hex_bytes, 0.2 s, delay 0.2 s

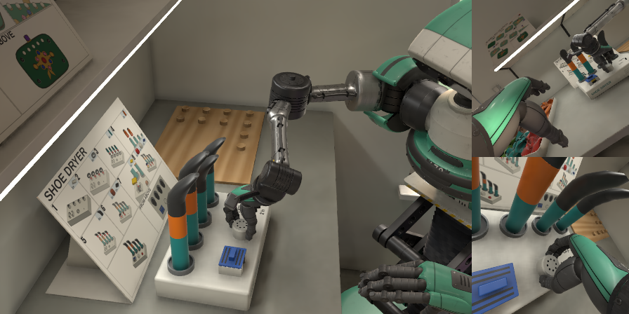R 18 732 840, 0 100 0, -56 0 83, 38, tips 15 20 125, 24 73 125, 6 73 124, -10 43 56, -22 42 51. L 252 605 520, -59 79 18, 75 62 -24, 96, tips 15 12 123, 21 -106 124, 4 -106 125, -13 -107 122, -28 -104 102. Base. Camera 806, 0 54 84, 100 -1 0

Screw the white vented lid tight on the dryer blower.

8008008008008008009567ED798807805834801800826801800800800800800800800800800800800800000800800800800800800800800800800800800800800800800800800
